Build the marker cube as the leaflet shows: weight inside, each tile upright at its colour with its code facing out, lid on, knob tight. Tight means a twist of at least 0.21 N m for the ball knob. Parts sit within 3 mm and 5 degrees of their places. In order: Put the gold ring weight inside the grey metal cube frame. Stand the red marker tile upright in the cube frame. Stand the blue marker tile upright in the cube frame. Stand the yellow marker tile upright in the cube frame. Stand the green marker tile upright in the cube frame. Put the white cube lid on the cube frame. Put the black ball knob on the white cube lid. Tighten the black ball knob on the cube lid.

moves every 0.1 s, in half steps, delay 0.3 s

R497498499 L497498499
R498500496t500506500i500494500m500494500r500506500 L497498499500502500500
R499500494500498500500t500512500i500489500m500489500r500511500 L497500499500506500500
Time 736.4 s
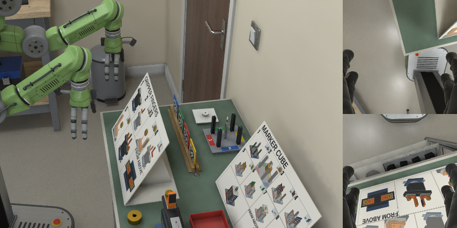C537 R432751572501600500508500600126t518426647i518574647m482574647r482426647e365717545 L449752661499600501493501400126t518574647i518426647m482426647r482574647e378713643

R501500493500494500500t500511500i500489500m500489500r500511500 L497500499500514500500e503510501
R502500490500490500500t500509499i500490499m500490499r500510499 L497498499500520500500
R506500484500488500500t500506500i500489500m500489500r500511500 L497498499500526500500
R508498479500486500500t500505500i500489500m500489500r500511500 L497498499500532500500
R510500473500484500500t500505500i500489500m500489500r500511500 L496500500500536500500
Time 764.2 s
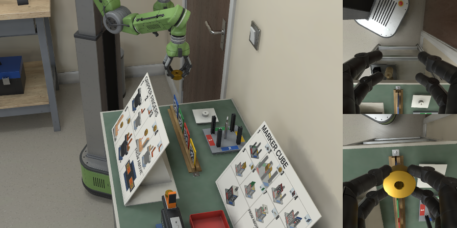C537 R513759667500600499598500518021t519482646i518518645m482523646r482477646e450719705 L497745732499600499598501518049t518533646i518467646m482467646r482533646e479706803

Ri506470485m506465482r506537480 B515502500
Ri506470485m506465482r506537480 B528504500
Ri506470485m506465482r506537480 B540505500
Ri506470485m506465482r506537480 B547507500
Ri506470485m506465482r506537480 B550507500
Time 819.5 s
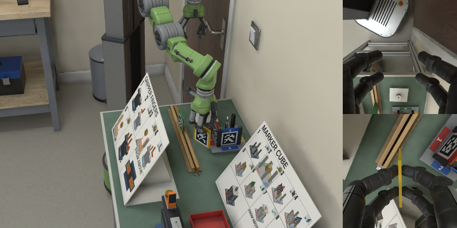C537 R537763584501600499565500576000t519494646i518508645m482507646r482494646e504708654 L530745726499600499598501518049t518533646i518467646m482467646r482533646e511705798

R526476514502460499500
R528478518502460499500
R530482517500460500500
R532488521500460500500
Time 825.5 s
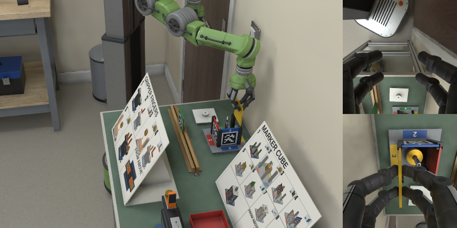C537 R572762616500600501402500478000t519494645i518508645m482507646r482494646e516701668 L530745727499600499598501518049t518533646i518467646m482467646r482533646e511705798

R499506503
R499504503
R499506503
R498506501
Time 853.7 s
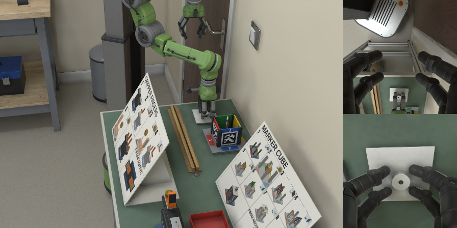C537 R544799652501600500485500599022t518481646i518520646m482519647r482481646e483731698 L530745727499600499598501518049t518533646i518467646m482467646r482533646e511706798

Rt500504500i500496500m500495500r500504500
Rt500504500i500496500m500495500r500504500
Rt500504500i500496500m500496500r500504500
Rt500504500i500496500m500496500r500504500
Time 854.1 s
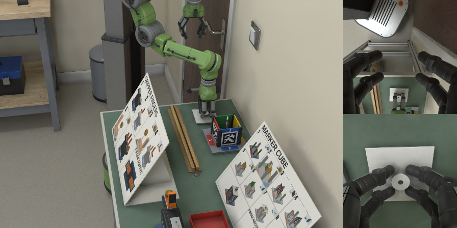C537 R544799652501600500485500599012t519487646i518515646m482514646r482486646e483731699 L530745727499600499598501518049t518533646i518467646m482467646r482533646e511706798

Rt499500500i500501500m500495500r500505500
Rt500499500m500495500r500505500
R498500501m500495500r500505500
R498496501t500505498i500494498m500494497r500505497
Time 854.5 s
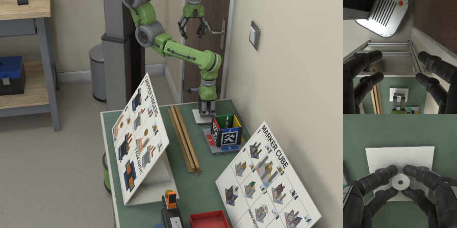C537 R544799652501600500485500599006t519491647i518512647m482510647r482490646e483731698 L530745727499600499598501518049t518533646i518467646m482467646r482533646e511706798

R498492501t500514494i500481492m500483491r500517491
R500486500t500520490i500472486m500474484r500526484
R498480501t499514493i500480490m500480489r500519489
R498474501t499510495r500519490
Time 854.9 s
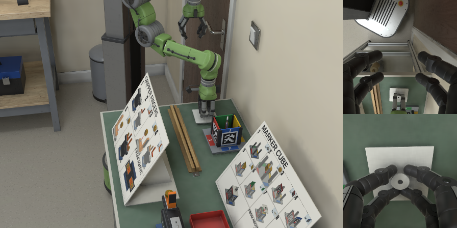C537 R544798652501600500485500599004t519491646i518511646m482506646r482494646e483731699 L530745727499600499598501518049t518533646i518467646m482467646r482533646e511706798

R498470501500498500500i500484492
R500464500t499511494i500482490m500479488r500521488
R501458497t499514492i500479488m500477486r500525485
R504456494t499516491i500476486m500474484r500528483
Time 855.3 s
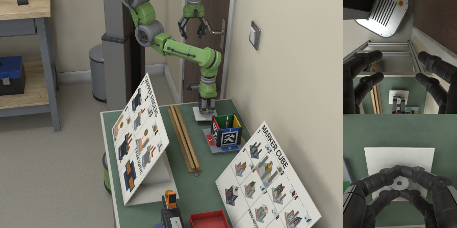C537 R544794652501600500485500599000t520498644i518505644m482503645r482496645e483730699 L530745727499600499598501518049t518533646i518467646m482467646r482533646e511706798

R505454491i500475485m500473483r500528482
R507450490501498502500
R506452489t498516490r500529482
R508452483500498500500
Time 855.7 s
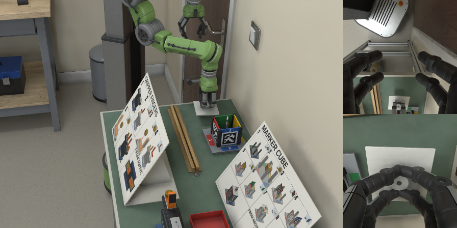C537 R545785651501600500484500599000t520498644i518505644m482502645r482496645e484728698 L530745727499600499598501518049t518533646i518467646m482467646r482533646e511706798

R510456480
R513460476
R513464472500498500500
R513464467
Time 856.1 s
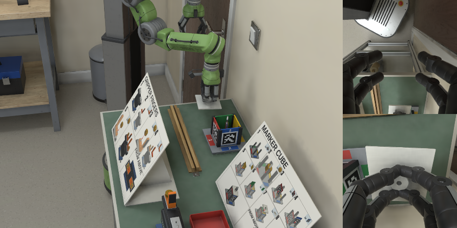C537 R546775647501600500483500599000t520498644i518505644m482502645r482495645e488725695 L530745727499600499598501518049t518533646i518467646m482467646r482533646e511706798

R514468465
R516472464
R517478461498498501500
R517482461
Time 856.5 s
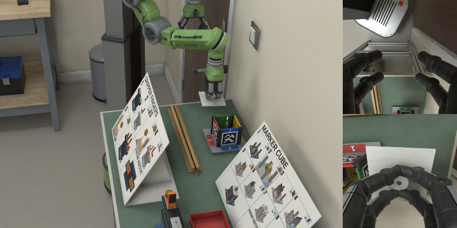C537 R549768641501600500482500598000t520498644i518505644m482502645r482495645e493722689 L530745727499600499598501518049t518533646i518467646m482467646r482533646e511706798

R516488459500498500500
R518494458
R520498458
R520500458
